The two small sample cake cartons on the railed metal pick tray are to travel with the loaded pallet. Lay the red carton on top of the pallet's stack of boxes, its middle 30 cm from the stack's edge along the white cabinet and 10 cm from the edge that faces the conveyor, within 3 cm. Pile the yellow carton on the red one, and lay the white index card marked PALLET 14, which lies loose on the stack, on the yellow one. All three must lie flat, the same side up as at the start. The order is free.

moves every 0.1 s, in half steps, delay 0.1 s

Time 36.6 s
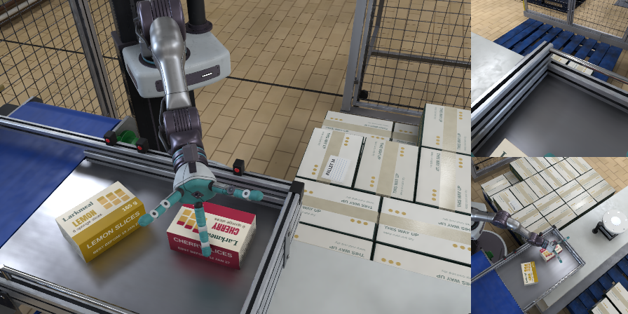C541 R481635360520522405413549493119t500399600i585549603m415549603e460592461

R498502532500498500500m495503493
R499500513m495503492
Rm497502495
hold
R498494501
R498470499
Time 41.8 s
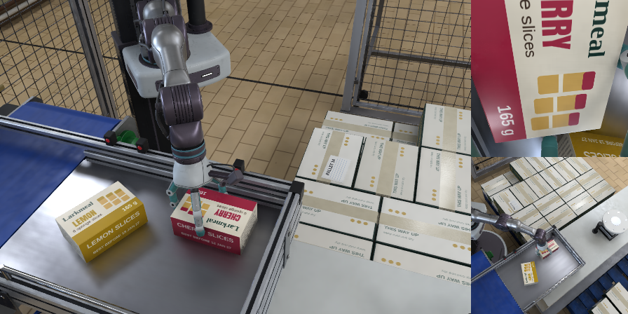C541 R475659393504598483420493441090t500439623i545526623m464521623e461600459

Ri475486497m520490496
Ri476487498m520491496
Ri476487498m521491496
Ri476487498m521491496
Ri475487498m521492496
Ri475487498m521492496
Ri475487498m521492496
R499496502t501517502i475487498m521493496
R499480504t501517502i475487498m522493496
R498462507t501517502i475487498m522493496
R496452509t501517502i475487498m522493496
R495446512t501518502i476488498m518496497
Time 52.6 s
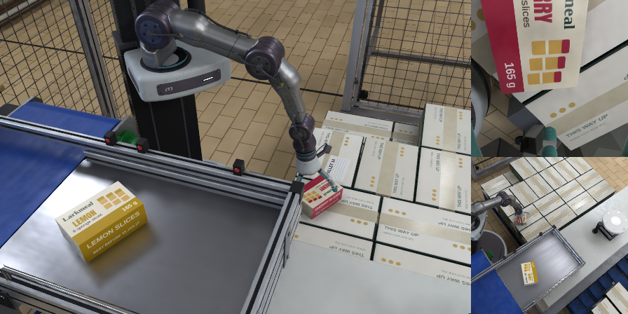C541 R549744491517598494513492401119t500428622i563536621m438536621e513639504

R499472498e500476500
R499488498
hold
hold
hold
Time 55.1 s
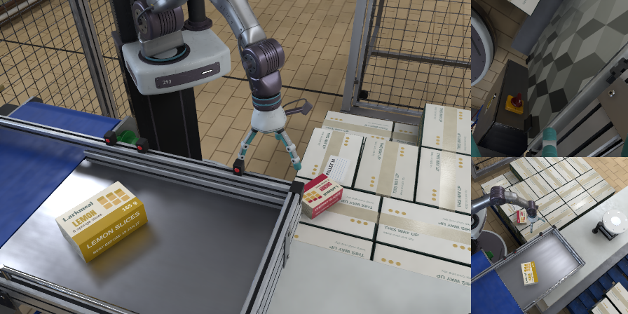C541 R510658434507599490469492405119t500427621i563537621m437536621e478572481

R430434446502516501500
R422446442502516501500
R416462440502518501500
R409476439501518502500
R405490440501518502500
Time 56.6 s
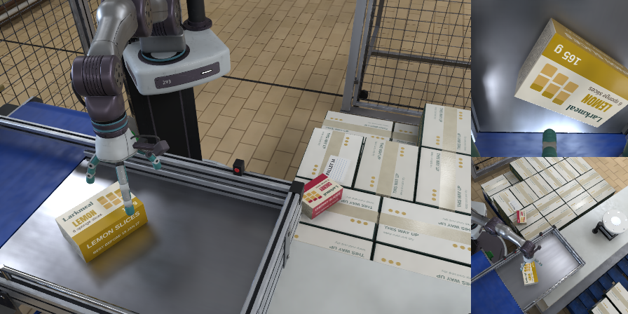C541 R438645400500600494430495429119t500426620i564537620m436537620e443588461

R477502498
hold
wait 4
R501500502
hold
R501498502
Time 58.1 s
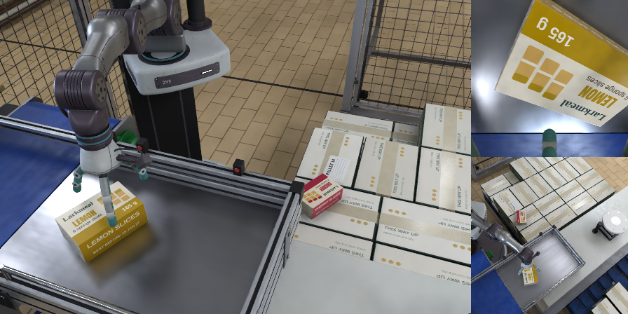C541 R433652398500600495428496431119t500426620i564537620m436537620e439597458

R500528500
hold
hold
Rt500506504i496498503m505497503
Rt500513503i490495503m511494503
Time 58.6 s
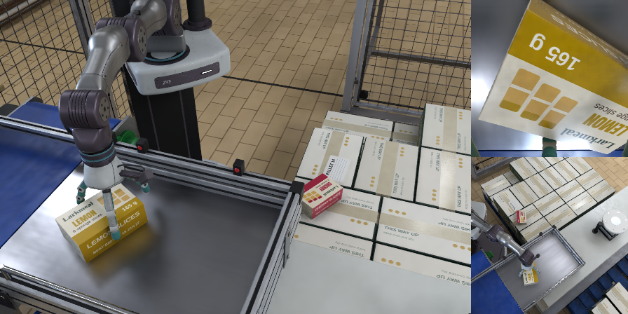C541 R433658398500600496428497431119t500426620i564537620m436537620e439599457

Rt500512503i490494503
Rt500508501i491495501m509495501
Rt500502500i489494500m511494500
Rt500501500i490494500m511494500
Rt500507500i500500501m510494500
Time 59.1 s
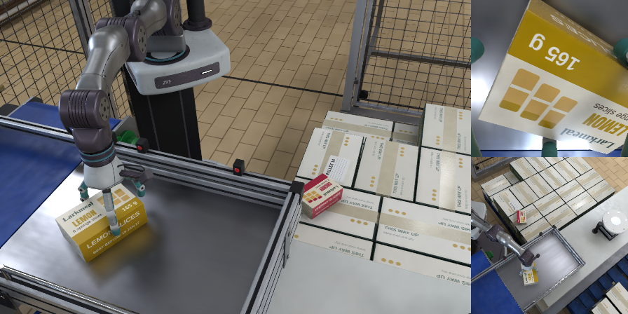C541 R433658398500600496428497431104t500439623i551529623m450529623e439599457

Rt500509500i502501501m499500501
Rt500509500m499501501
Rt500508499
Rt500507500i499500500
Rt500506500
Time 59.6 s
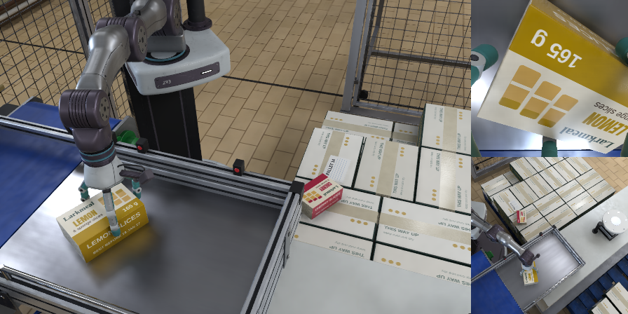C541 R433658398500600496428497431099t500450623i553531623m450529624e439599457

Rt500505500m499500500
Rt500496500i498499500m501500500
Rt500498501i490494502m509495501
Rt500505501i482489503m518490501
Rt500512500i477487502m522487500
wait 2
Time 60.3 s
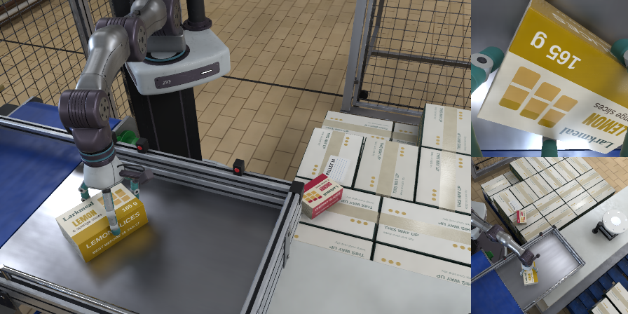C541 R433658398500600496428497431091t500455624i550529624m453527624e439599457

Ri478488501
Rm521488500
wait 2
R499480504500500500500
R500462506i478488501m521489500
R498452509
R499448511
R500436515
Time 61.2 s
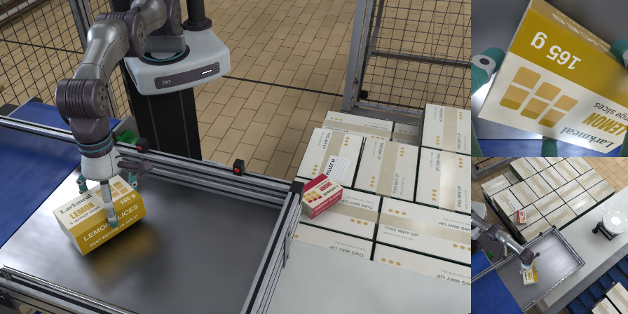C541 R433652398500600496428497431091t500455624i550529624m453527624e439596458

R501426518
R505418526500498500500
R515420531500494500500
R546440539500478500500
R578464543501460502500
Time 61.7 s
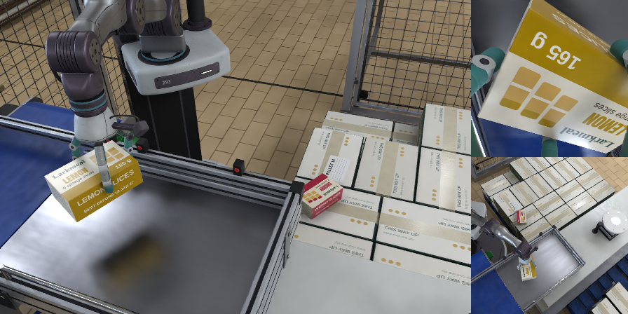C541 R435633403500600495429496429091t500455624i550529624m453527624e440584463

R595482547502448501500
R598492548502444501500i478489501m521489500
R595496553501442502500i478489501m521489500
R592498558501442502500i478489501m521489500
R589498563501442502500i478489501m521490500
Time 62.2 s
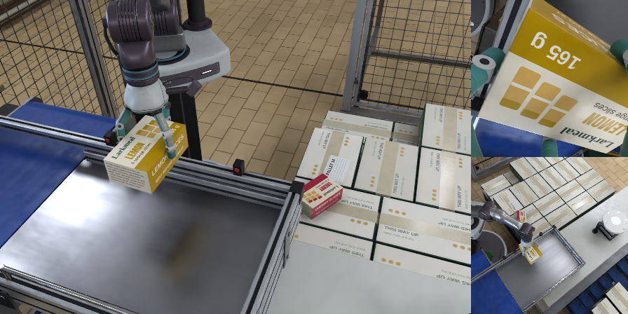C541 R458629415500600496467496405091t500455624i550529624m453527624e452568474

R588498567501440502500i478489501m521490500
R583498571501438502500i478489501m521490500
R580500576502436501500i478489501m521490500
R578502576502434501500i478489501m521490500
R580506574501432502500i478489501m521490500
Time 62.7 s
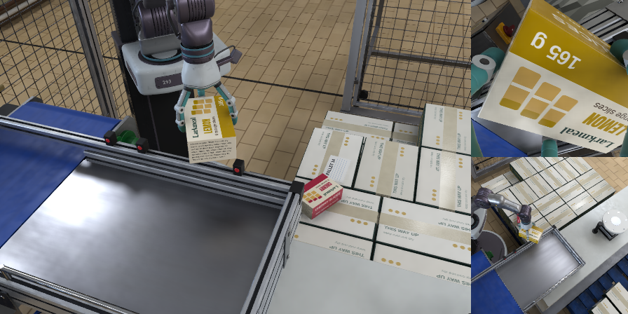C541 R483629435501600497529497404091t500455624i550529624m453527624e463558489

R584514566501430502500i478489501m522490500
R587520562501430502500i478490501m522490500
R589526555501430502500i478490501m522490500
R591530552501432502500i478490501m522490500
R589532555500432500500i478490501m522490500
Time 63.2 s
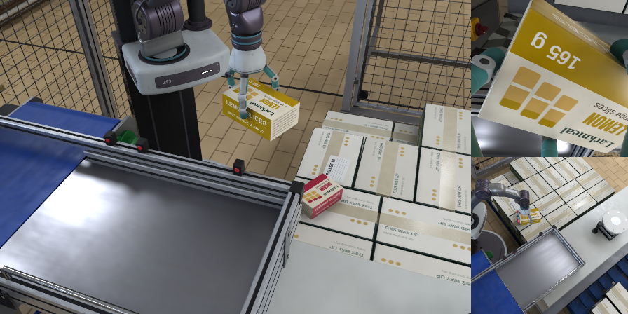C541 R504633450501600499576499435091t500455624i550529624m453527624e471558494

R588532557500432500500i478490501m522490500
R584530560500434500500i478490501m522490500
R582530565500436500500i478490501m522490500
R577532570500436500500i478490501m522491500
R574532575500436500500i477490501m522491500
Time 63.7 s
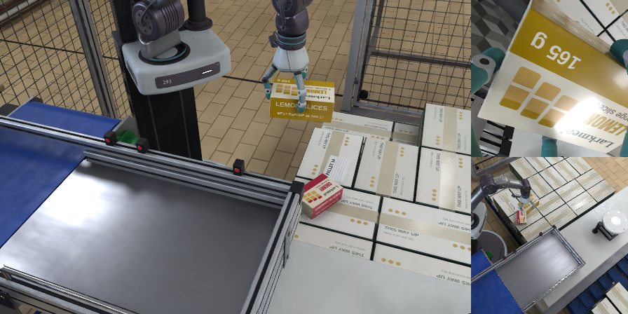C541 R527642465500600500600500490091t500455624i550529624m453527624e485563498

R569530579500436500500i477490501m522491500
R565530582499436498500i477490501m522491500
R560530585499436498500i477490501m522491500
R553528583500442500500i477490501m522491500
R533516553500464500500i477490501m522491500
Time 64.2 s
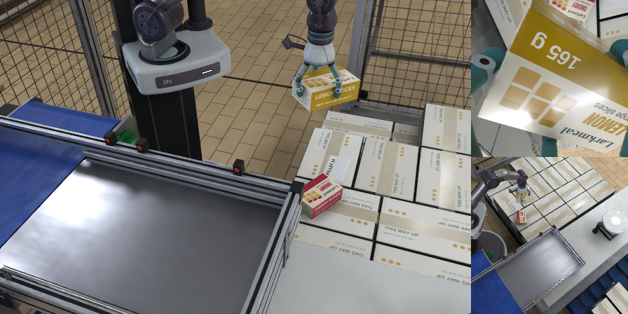C541 R545650486499600500588500547091t500455624i550529624m453527624e497570507

R511506520i477490501m522491500
R500500500499498498500i477491501m522491500
R498498499i477491501m522491500
Ri477491501m522491500
R498502501i477491501m522491500
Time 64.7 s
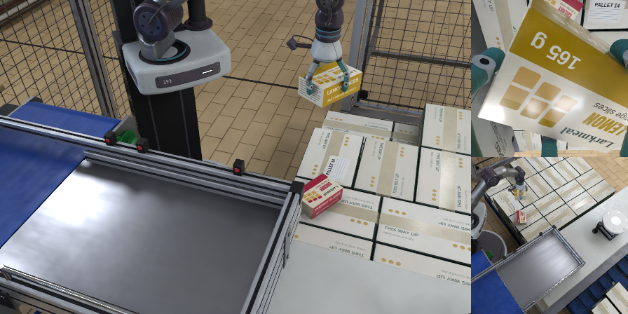C541 R550652492499600500579500561091t500455624i550529624m453527624e500572510

R498510501i477491501m522491500e502512499
R498516501i477491501m522491500e502520499
R498522501i477491501m522491500e500528500
R498528499i477491501m522492500e500534500
R498536499i477491501m522492500e502542499
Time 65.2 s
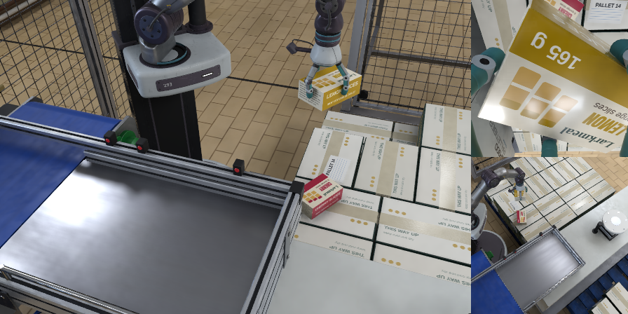C541 R550656493499600500579500561091t500455624i550529624m453527624e500575510

R498544501i477491501m522492500e502546499
R498550501i477491501m522492500e504548501
R498550501i477491501m523492500e504546499
R498542501i477491501m523492500e502542499
R498538501i477491501m523492500e500542500
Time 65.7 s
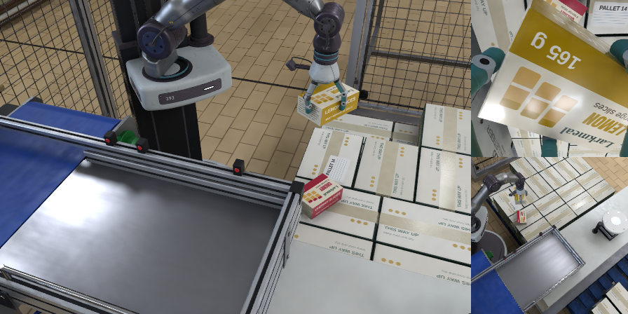C541 R550668493499600500579500561091t500455624i550529624m453527624e501587510

R498540501i477491501m523492500e500544500
R498542501i477491501m523492500e502544499
R498538501i477492501m523492500e502542499
R498536499i477492501m523492500e500540500
R498534499i477492501m523492500e500540500
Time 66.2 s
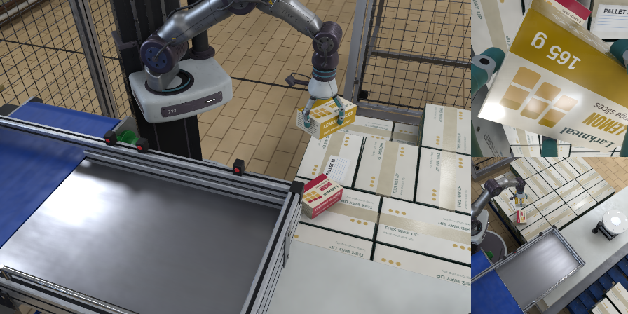C541 R550680493499600500579500561091t500455624i550529624m453527624e501598510

R498536501i477492501m523492500e500540500
R498536501i477492501m523492500e501540502
R498540501i477492501m523492500e502542499
R498536501i477492501m523492500e500542500
R498538501i477492501m523492500e500544500
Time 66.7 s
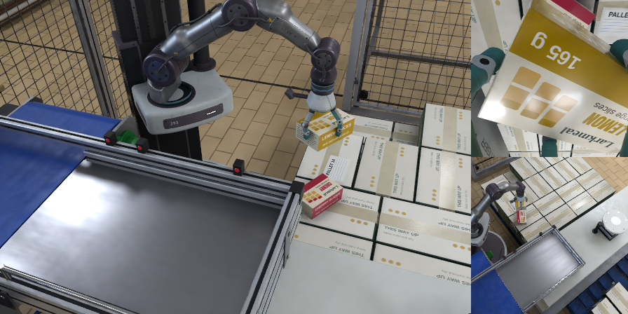C541 R550690492499600500579500561091t500455624i550529624m453527624e501609510

R498542501i477492501m523492500e502546499
R498542501t500508500i476492501m523493500e502544499
R498540501i476492501m523493500e502542499
R498538501i476492501m523493500e500542500
R498540501i476492501m523493500e500544500
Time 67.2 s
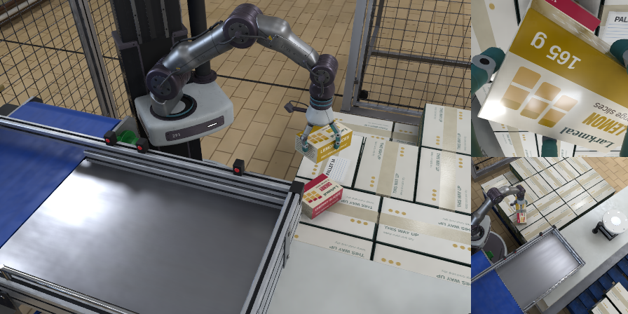C541 R550703493499600500579500561091t500455624i550529624m453527624e501622510

R498538501t500508499i476492501m523493500e500544500
R498540499i476492501m523493500e500544500
R498542499i476492501m523493500e502544499
R498540501i476492501m523493500e502542499
R498538501i476492501m523493500e502542501
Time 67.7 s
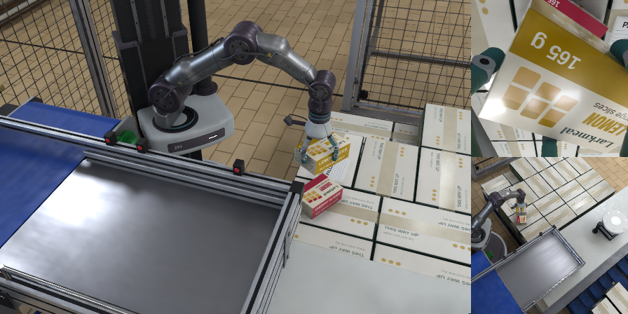C541 R550713492499600500579500561091t500455624i550529624m453527624e501631510

R498538501i476492501m523493500e500542500
R498540501i476492501m523493500e502544499
R498538501i476492501m523493500e500544500
R498540501i476492501m524493500e500546500
R500544500t500507500i476492501m524493500e502548499
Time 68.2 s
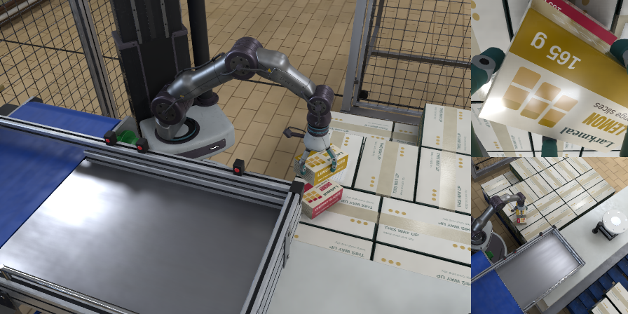C541 R550724493499600500579500561091t500455624i550529624m453527624e501642510

R500542500i476492501m524493500e502546499
R498540501i476492501m524493500e502544499
R498538501i476492501m524493500e500542500
R498534501i476492501m524493500e498540501
R498526501i476492501m524493500e498536501
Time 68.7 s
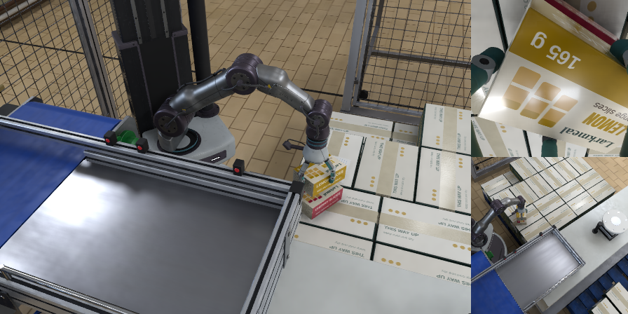C541 R550735493499600500579500561091t500454624i550529624m453527624e501654510

R498516501i476492501m524493500e500526500
R499508498i476492501m524493500e502514499
Ri476492501m524493500
R498502501i476492501m524493500
Ri476492501m524493500
